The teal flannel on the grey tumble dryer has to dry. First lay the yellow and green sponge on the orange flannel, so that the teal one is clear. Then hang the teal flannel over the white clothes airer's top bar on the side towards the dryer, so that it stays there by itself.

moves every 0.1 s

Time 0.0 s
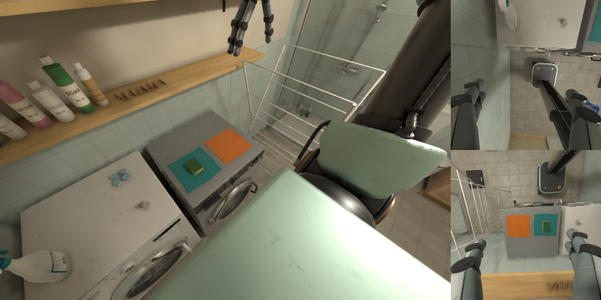C551 R519534376500600500426500433126t500425646i512574647m488574647e566485312 L395570225500600500574500567126t500575645i512426647m488426647e417496150

R501499499 L501499499
R501500499
R500502499500499501500
R498507500499498502500
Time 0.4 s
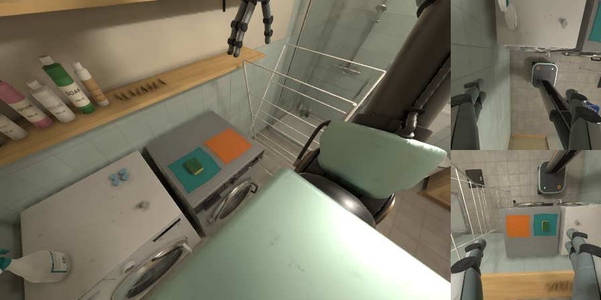C551 R519535376499600500427499432126t500425646i512574647m488574647e567486313 L396570225500600500574500567126t500575645i512426647m488426647e417495150

R496513501498497504500
R494519502496495506500
R492523502496494507500
R490528501495493508500
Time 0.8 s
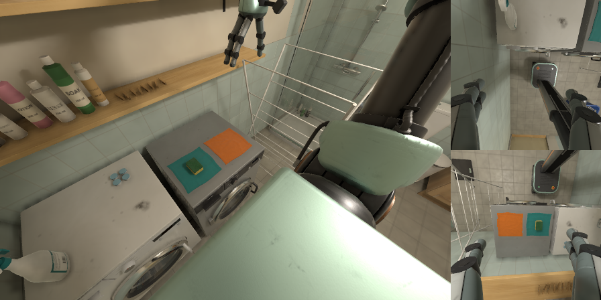C551 R515544377490599494433489427126t500425646i512574647m488574647e569489317 L396570225500600500574500567126t500575645i512426647m488426647e417495150

R488532500495492510500
R486536498495491512500
R484538496494492514500
R482540493494492516500
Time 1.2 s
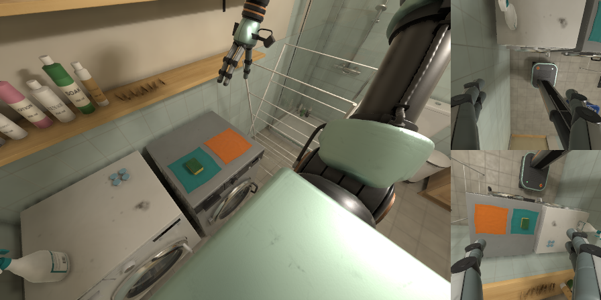C551 R509558377476596484444473421126t500425646i512574647m488574647e574497324 L396570225500600500574500567126t500575645i512426647m488426647e418495150

R480541490494492517500
R478542488494493518500
R475541486494493521500
R470536488497494526500 L500500498
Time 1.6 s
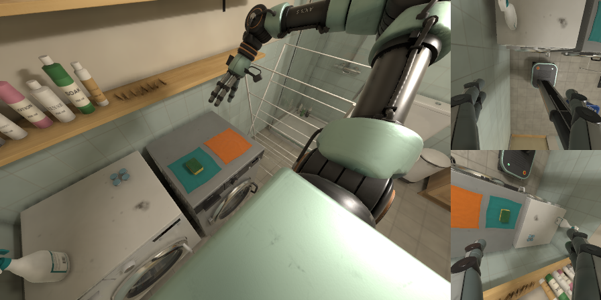C551 R497578371450581471467451419126t500425646i512574647m488574647e580511332 L396570225500600500574500567126t500575645i512426647m488426647e417495150

R468531495502496529500
R470525502506499529500
R474521508509503527500
R479521513510507524500
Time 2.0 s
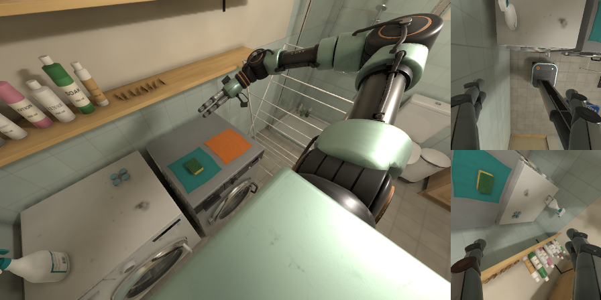C551 R484589373421556478488449415126t500425646i512574647m488574647e586528337 L395570225500600500574500567126t500575645i512426647m488426647e417496150

R485523516511510521500
R491526518512513517500
R497530518512516513500
R504533518512517507500e513538494
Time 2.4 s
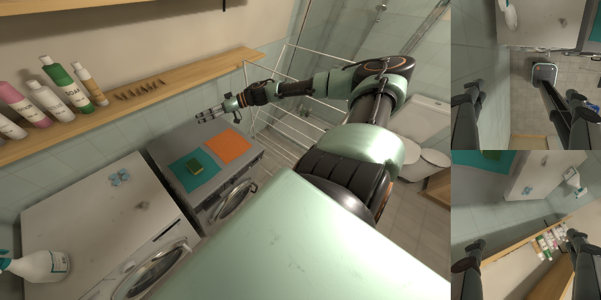C551 R480601382408538503481461410126t500425646i512574647m488574647e592544337 L395570225500600500574500567126t500575645i512426647m488426647e417496150

R511538516511518503500e511534492
R517544513509518498500e511533490
R521547509508517494500e511532488
R525550504506516490500
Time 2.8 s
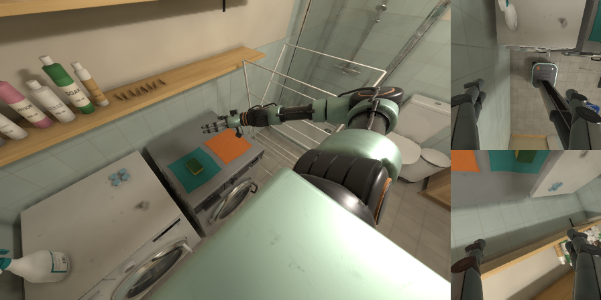C551 R488622389414540532456474414126t500425646i512574647m488574647e597559332 L395570225500600500574500567126t500575645i512426647m488426647e417496150

R528551498504514487500
R529549492502511486500
R530550486500509485500e509523483
R529547481498507484500e508522482
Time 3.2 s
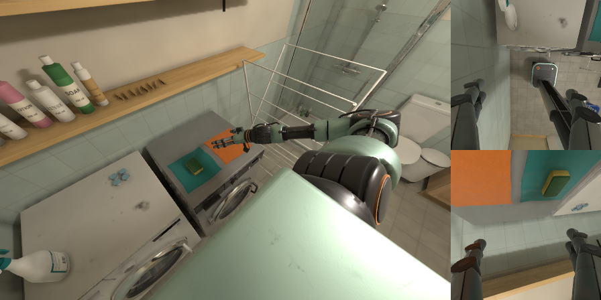C551 R499641386428553545440486421126t500425646i512574647m488574647e601571325 L395570225500600500574500567126t500575645i512426647m488426647e417496150

R528544477496505484500
R527540475495503485500
R525536474495502486500
R523531474494501487500
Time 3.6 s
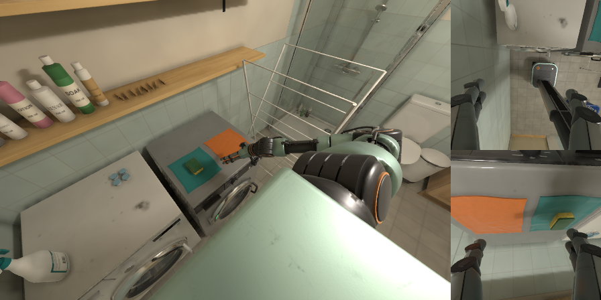C551 R512662375447573543433496426126t500425646i512574647m488574647e604579317 L395570225500600500574500567126t500575645i512426647m488426647e417496150

R521526476493501488500
R517520480494501491500
R514515484495501493500
R511510488496501495500
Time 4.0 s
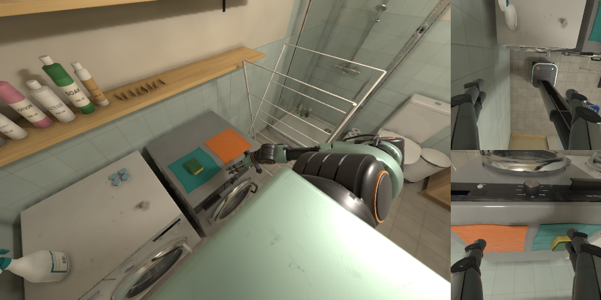C551 R519670367456581538432498427126t500425646i512574647m488574647e605582313 L395570225500600500574500567126t500575645i512426647m488426647e417496150

R507506492497501497500
R503502496
hold
hold
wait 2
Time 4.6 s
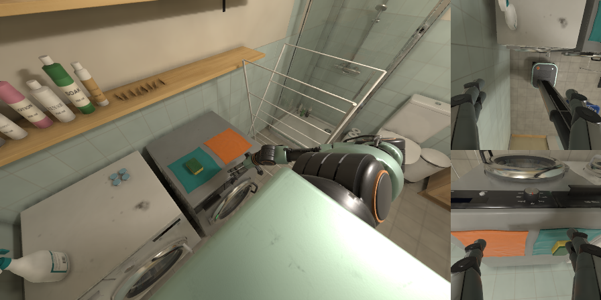C551 R521672365459584536431498427126t500425646i512574647m488574647e605582312 L395570225500600500574500567126t500575645i512426647m488426647e417496150

hold
R501498499
hold
hold
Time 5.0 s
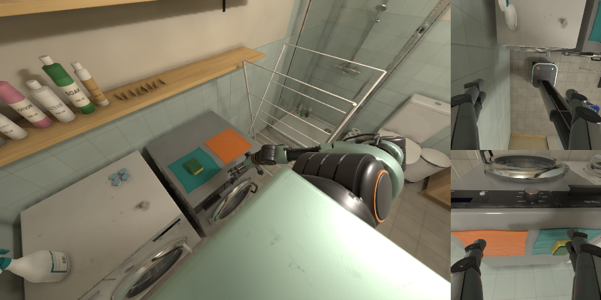C551 R521672365459584536431498427126t500425646i512574647m488574647e605581313 L395570225500600500574500567126t500575645i512426647m488426647e417496150

hold
R490498501500501499500t500507500i500493500m500493500
R478497503499501498500t500512500i500488500m500488500
R467495504498501497500t500511500i500489500m500489500
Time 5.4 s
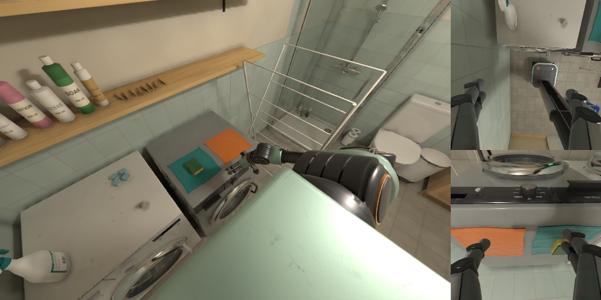C551 R514671366461585536431498428113t500434646i512564647m488564647e602591308 L395570225500600500574500567126t500575645i512426647m488426647e417496150

R461495505498501497500t500509499i500490499m500490499
R455494506498501497500t500507500i500489500m500489500
R452494507497502497500t500506500i500489500m500489500
R452494507497502496500t500506500i500495500m500495500
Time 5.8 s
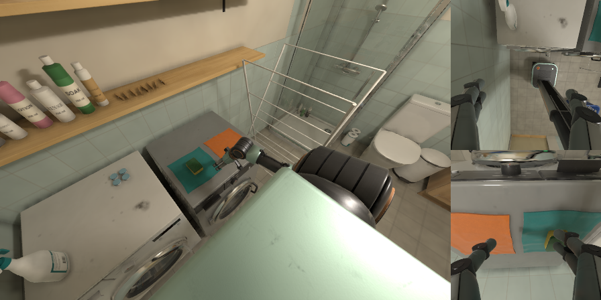C551 R498670369465587533429498429093t500442646i512553647m488553647e581617300 L395570225500600500574500567126t500575645i512426647m488426647e417496150

R452494506498501496500t500506500i500496500m500496500
R453494506498501497500t500503500i500500499m500500499
R454494506497502497500t500504501i500492500m500492500
R455494506497502496500t500501500i500498500m500498500
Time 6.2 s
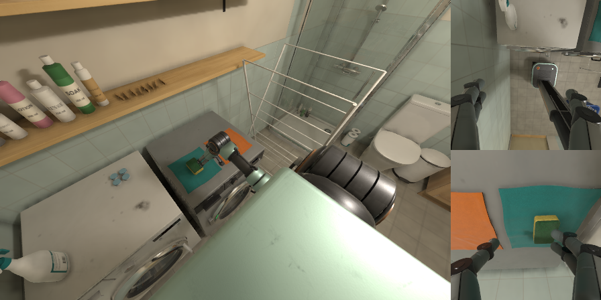C551 R477668372470591530428499431084t500448646i512549646m488549646e550628299 L395570225500600500574500567126t500575645i512426647m488426647e417496150

R456494506498502496500t500501499i500498500m500498500
R461494505498501497500t500513499i500491500m500491500
R469495504499501498500t500502500i500501500m500501500
R477496504499501499500t500499500
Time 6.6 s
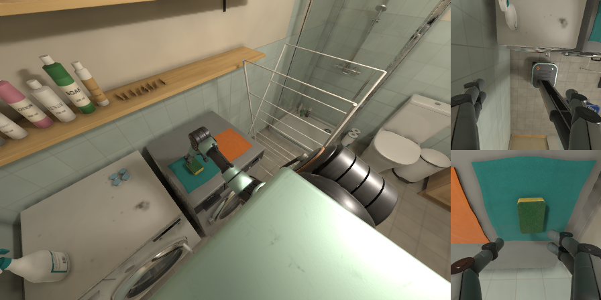C551 R459665375476593528427501432073t500454646i512544647m488544647e527627300 L396570225500600500574500567126t500575645i512426647m488426647e418496150

R485497502
R494499501
R499499500500500500500
hold
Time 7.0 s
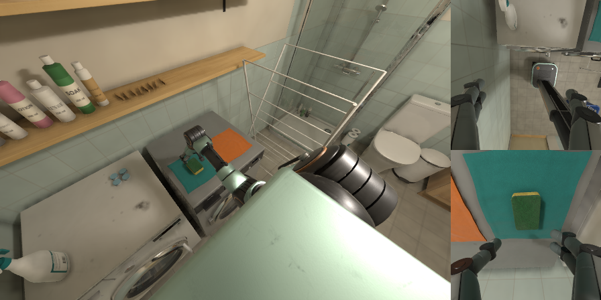C551 R455665375476593527426501432079t500451646i512547647m488547647e522626301 L396570225500600500574500567126t500575645i512426647m488426647e417496150

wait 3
R502500500
hold
R502500500
R502499500
hold
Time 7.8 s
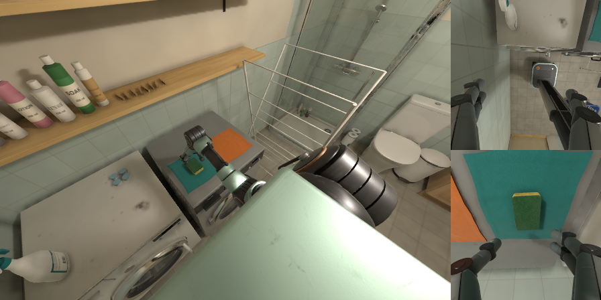C551 R456665375476593527426501432079t500451646i512547647m488547647e522626301 L396570225500600500574500567126t500575645i512426647m488426647e417496150

R501499500
R501506499t500501500
R500518499
R499527498
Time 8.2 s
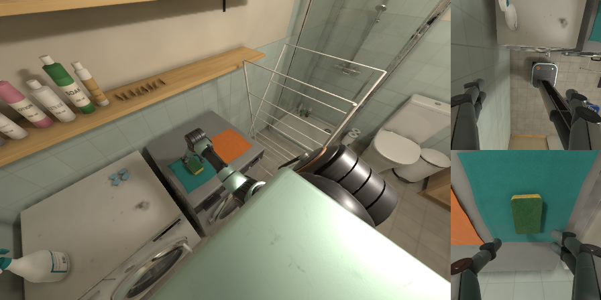C551 R455671375476593527426501432079t500451646i512547647m488547647e522626301 L396570225500600500574500567126t500575645i512426647m488426647e417496150

R499531498500501500500
R500530498
R500528499
R500524499
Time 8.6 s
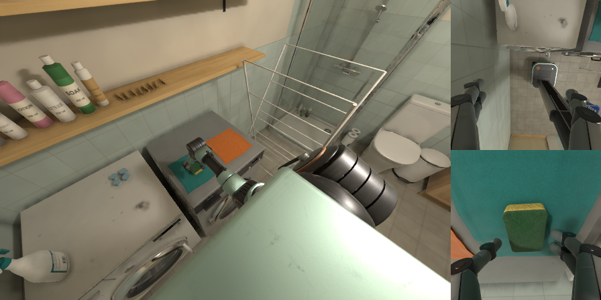C551 R455684375477593527426501433079t500452646i512547647m488547647e522626300 L396570225500600500574500567126t500575645i512426647m488426647e417496150

R501520499
R501514500
R501505500
hold
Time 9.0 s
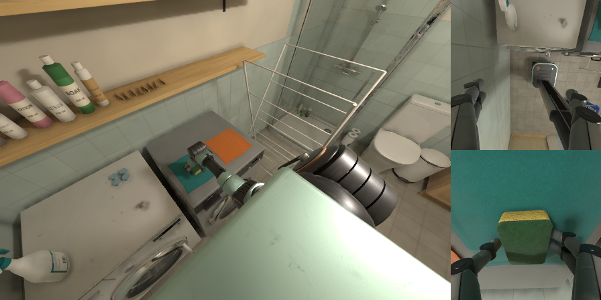C551 R455689375476593527426501433079t500452646i512547647m488547647e522626300 L396570225500600500574500567126t500575645i512426647m488426647e417496150

hold
Rt500508500i500492500m500492500
Rt500511500i500488500m500488500
Rt500510500i500489500m500489500
Rt500504500i500495500m500495500
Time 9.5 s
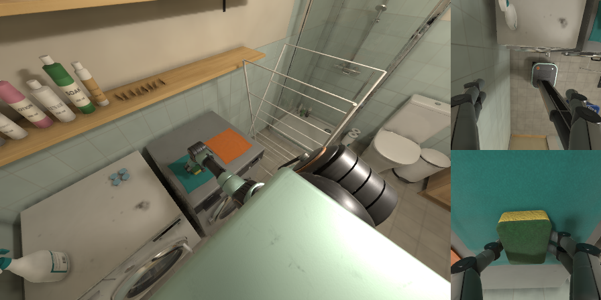C551 R455689375476593527426501433061t500460646i512538647m488538647e522626300 L396570225500600500574500567126t500575645i512426647m488426647e417496150

Rt500501500i500499500m500499500
Rt500504499i500497499m500497499
Rt500508499i500494499m500494499
hold
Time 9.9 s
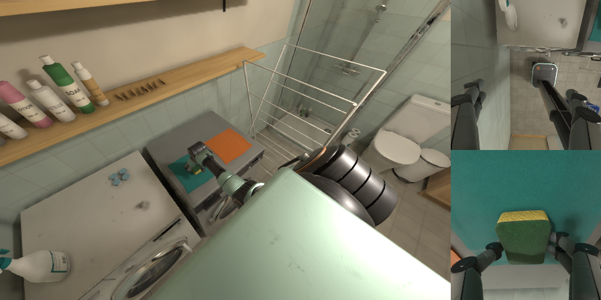C551 R455689375476593527426501433056t500463645i512536646m488536646e522626300 L396570225500600500574500567126t500575645i512426647m488426647e417496150

R501496500t500507499i500494500m500494500
R501489500t500507499i500494500m500494500
R501483500
R501478499
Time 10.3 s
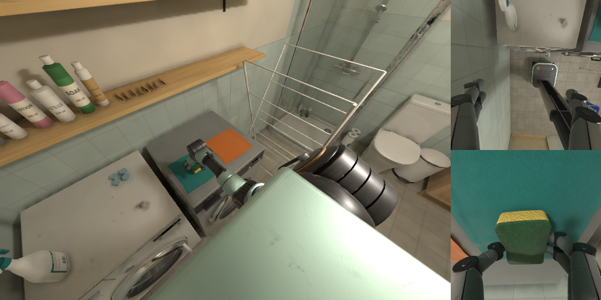C551 R455684375476593527426501433051t500465645i512533647m488533647e522626300 L396570225500600500574500567126t500575645i512426647m488426647e417496150

R501478499t500504500
R501481499t500503500i500497500m500497500
R501486500t500502500i500498500
Rm500498500
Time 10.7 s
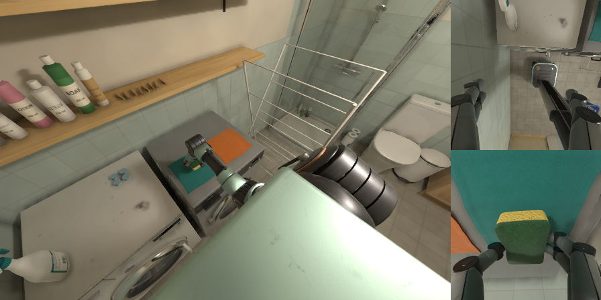C551 R455677375476593527426501433052t500465646i512533647m488534647e522626300 L396570225500600500574500567126t500575645i512426647m488426647e417496150

Rt500502500i500498500
hold
Rt500502500i500498500m500498500
R505499502
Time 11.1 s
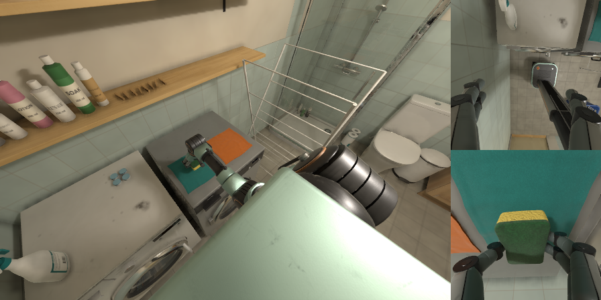C551 R455677375476593527426501433053t500464646i512534647m488534647e522626300 L396570225500600500574500567126t500575645i512426647m488426647e417496150

R511498508500501500500i500498500
R518498515500503500500
R525498522500504500500
R533498529500504500500i500498499
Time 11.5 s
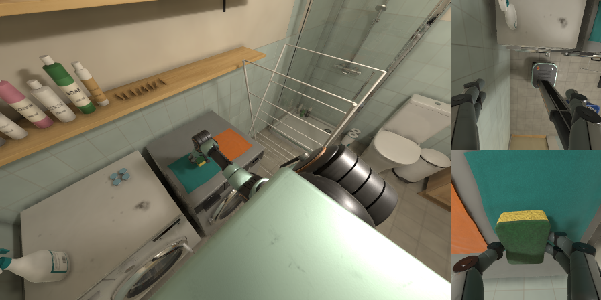C551 R463676382478593528423501436054t500463646i512534647m488534647e527626304 L396570225500600500574500567126t500575645i512426647m488426647e417496150

R538497533500505501500
R541497536500506501500
R541497536500506500500
R542497537501506500500
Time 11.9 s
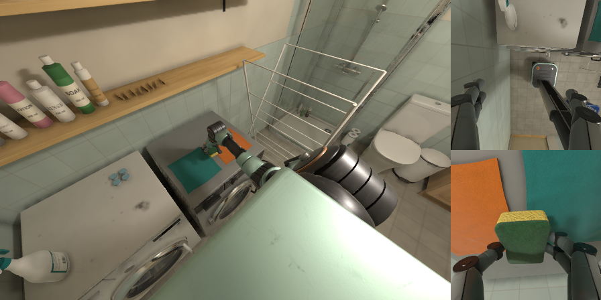C551 R481675398480593530418501443054t500463646i512534647m488534647e538622315 L396570225500600500574500567126t500575645i512426647m488426647e417496150

R541497535501506500500
R540497535500506500500t500502499
R539498534500506500500
R534504529500505500500
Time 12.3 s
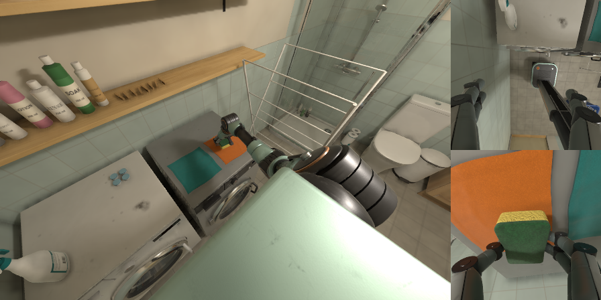C551 R498675413483593532413501451055t500463645i512534647m488534647e546615324 L396570225500600500574500567126t500575645i512426647m488426647e417496150

R526510522501503500500t500505500i500497500m500497499
R517517514501502499500t500507500i500495500m500495499
R509521507500502499500t500507499
R505523503500501500500t500505499
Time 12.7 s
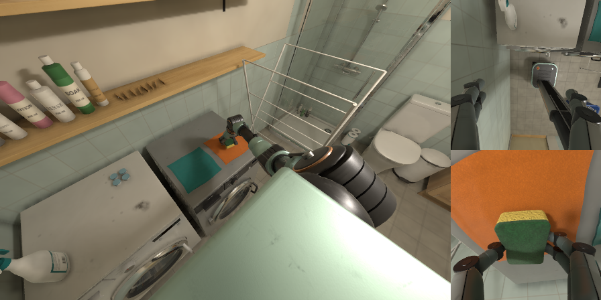C551 R504682419484593532412501453052t500465646i512533647m488533647e545612328 L396570225500600500574500567126t500575645i512426647m488426647e417496149

R502520501t500503499i500497499m500497499
R500514499t500501500i500499500m500499500
R500506498t500496500i500505500m500505500
Rt500491500i500511500m500511500
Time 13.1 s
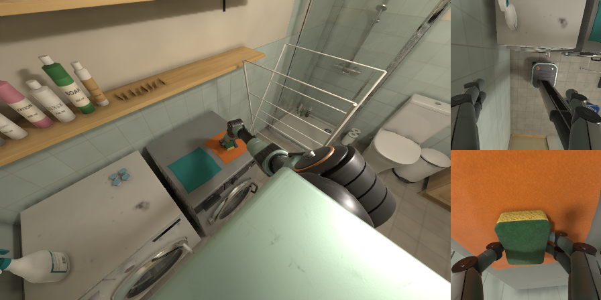C551 R505689419484593533412501453058t500461646i512536647m488537647e542611329 L396570225500600500574500567126t500575645i512426647m488426647e417496149

Rt500490500i500512500m500511500
Rt500491500m500509500
Rt500496500m500504500
hold
hold
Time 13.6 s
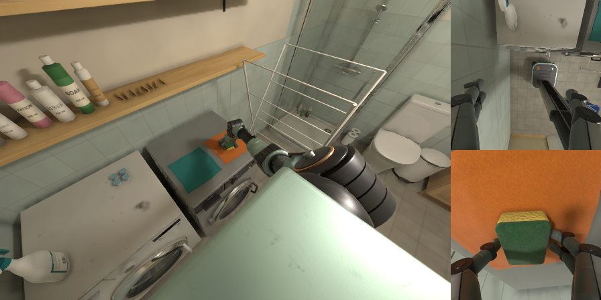C551 R505689419484593533412501453077t500452646i512546647m488546647e542611329 L396570225500600500574500567126t500575645i512426647m488426647e417496150

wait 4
R501498499
hold
hold
R500499499
hold
R500497499
R500488499
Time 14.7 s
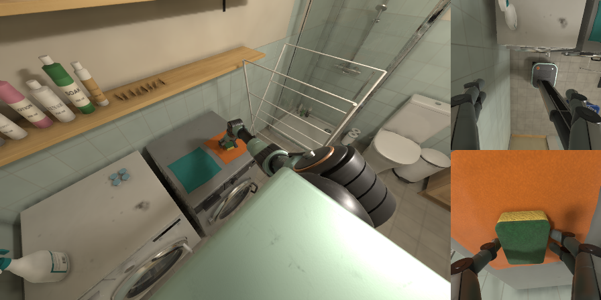C551 R504689419484593533412501453077t500452646i512547647m488546647e542611329 L396570225500600500574500567126t500575645i512426647m488426647e417496150

R501477498
R499467495499502500500
R495464489497504500500t500505500i500497500m500496500
R488470476494508500500t500512500i500489500m500488500
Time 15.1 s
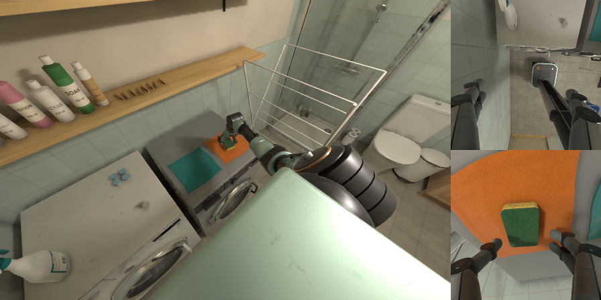C551 R504678418485594532411501455077t500452646i512546647m488546647e547612328 L396570225500600500574500567126t500575645i512426647m488426647e417496149

R482482464491512500500t500512500i500489500
R478490458490515499500t500501500i500499500m500499500
R477495456489516499500t500508499i500494499m500493499
R476499455489516499500t500503500i500496500m500496500
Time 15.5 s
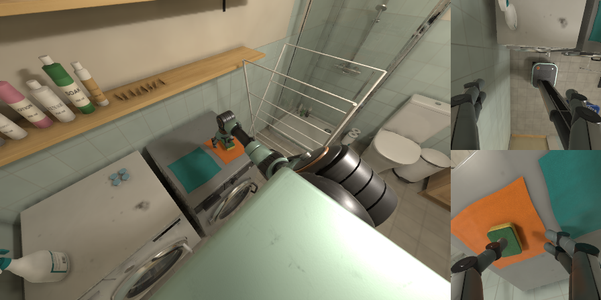C551 R495671400491598520403496476058t500463646i512538647m488537647e544617322 L396570225500600500574500567126t500575645i512426647m488426647e417496150

R477502455490515499500t500509499i500492499m500493499
R478504456490514499500t500519495i500484497m500485497
R479504458490514499500t500499500i500499500m500501500
R482504465492511499500i500504501
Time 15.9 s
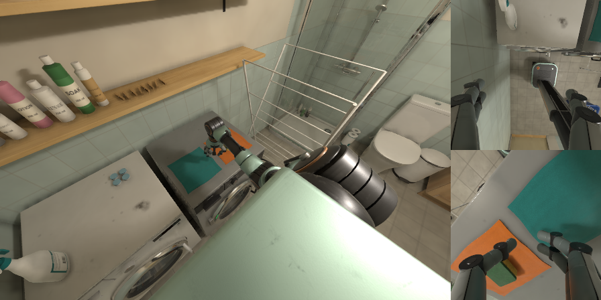C551 R485673381496600507400496499032t500477643i512526645m488526645e536622315 L396570225500600500574500567126t500575645i512426647m488426647e417496150

R487503474494508500500
R494502486496505500500
hold
R501499500
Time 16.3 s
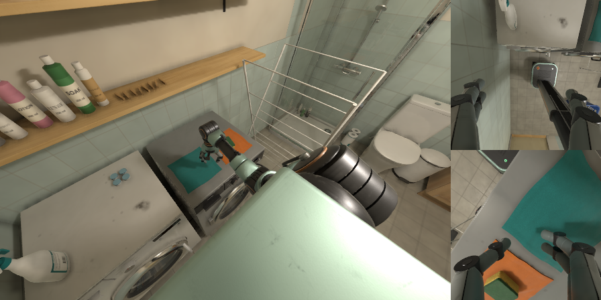C551 R481674374497600501400497507049t500467645i512533647m488533646e533623312 L396570225500600500574500567126t500575645i512426647m488426647e417496150

hold
R501499500
hold
R501504499
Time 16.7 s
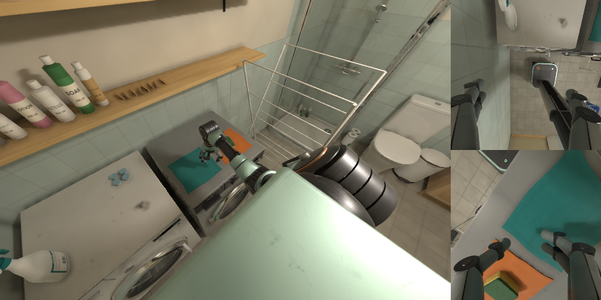C551 R481674374497600501400497507049t500467645i512533647m488533646e533623312 L396570225500600500574500567126t500575645i512426647m488426647e417496150

R501512498
R501518497
R501521497
R501521497
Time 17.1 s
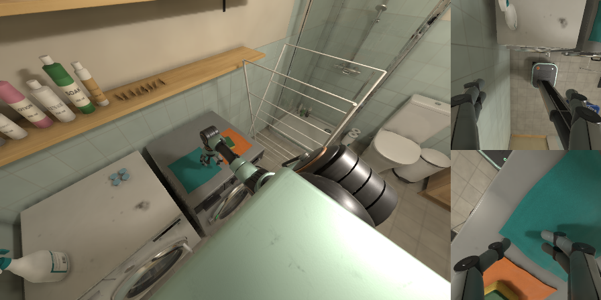C551 R481682373497600501400497507049t500467645i512533647m488533646e533624310 L396570225500600500574500567126t500575645i512426647m488426647e417496150

R501519498
R500515499
R500513499
R501513499
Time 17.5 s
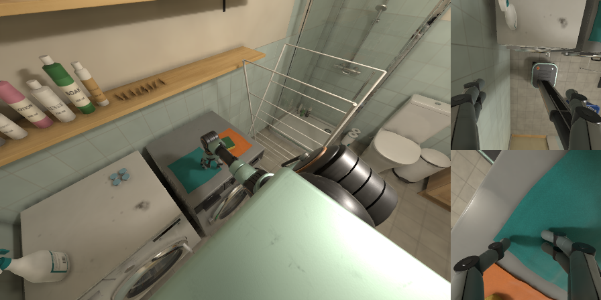C551 R481689373497600501400497507049t500467645i512533647m488533646e532624309 L396570225500600500574500567126t500575645i512426647m488426647e417496150

R502513499
R501508500
R501504500
Rt500499501
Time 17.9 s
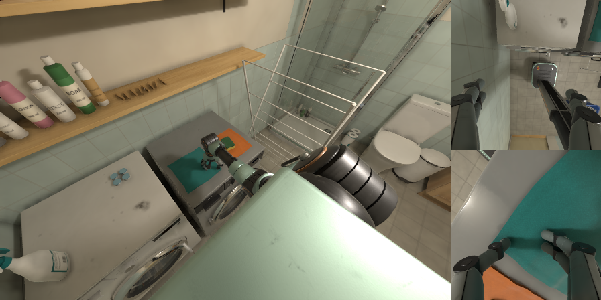C551 R481692373497600502400497507049t500467645i512533647m488533646e531624310 L395570225500600500574500567126t500575645i512426647m488426647e417496151

hold
hold
Rt500504500i500495500m500495500
hold
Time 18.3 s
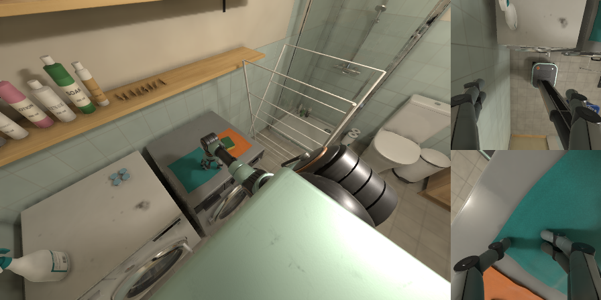C551 R481692373498600502400497507048t500467645i512532647m488532646e530624310 L395570225500600500574500567126t500575645i512426647m488426647e417496151

Rt500505500i500495500
Ri500495500m500495500
Rt500504500i500495500m500495500
Rt500504500i500495500m500495500
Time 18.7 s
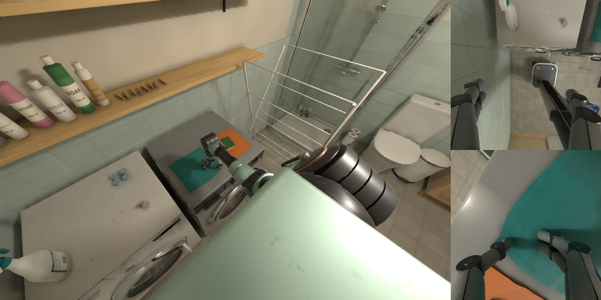C551 R481692373497600502400497507037t500471645i512525647m488525646e530624310 L395570225500600500574500567126t500575645i512426647m488426647e417496151

Ri500495500m500495500
Rt500504500i500495500m500495500
Ri500495500m500495500
Rt500504500i500495500m500495500
Ri500495500m500495500
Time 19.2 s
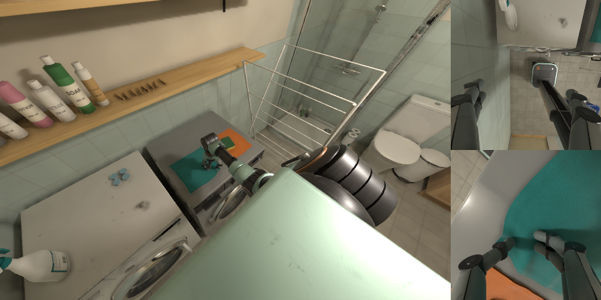C551 R481692373497600502400497507030t500473645i512521646m488521646e531624310 L395570225500600500574500567126t500575645i512426647m488426647e417496150

Rt500504501i500495500m500495500
Ri500496500m500495500
Rt500504500i500496500m500495500
Rt500504500i500496500m500495500
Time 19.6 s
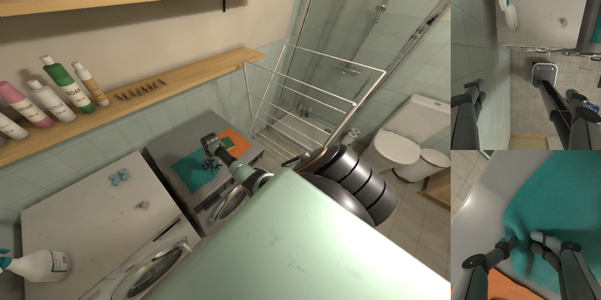C551 R481691373497600502400497507021t500477645i512515646m488515647e531624310 L395570225500600500574500567126t500575645i512426647m488426647e417496151

Rt500504500i500496500m500495500
Rt500504500i500496500m500495500
Rt500504500i500496500m500495500
Rt500503501i500496501m500495500
